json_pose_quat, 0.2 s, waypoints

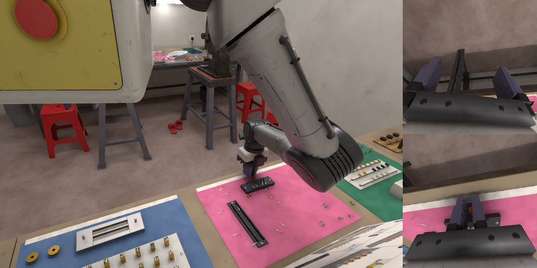R 285 -451 19, 0 0 -100, 32 -95 0, 12. L 537 187 182, 0 0 -100, 0 -100 0, 94. Base. Camera -339 -189 554, 86 -11 -51, -10 -99 3
{"right": {"position": [0.285, -0.451, 0.019], "rotation": [0.001, -0.987, -0.162, 0.000], "gripper": 0.012}, "left": {"position": [0.537, 0.187, 0.182], "rotation": [0.000, 1.000, 0.000, 0.000], "gripper": 0.094}, "base": [0.000, 0.000, 0.000]}

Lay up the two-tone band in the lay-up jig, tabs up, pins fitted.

{"right": {"position": [0.285, -0.451, 0.020], "rotation": [0.002, -0.987, -0.164, 0.002], "gripper": 0.018}}
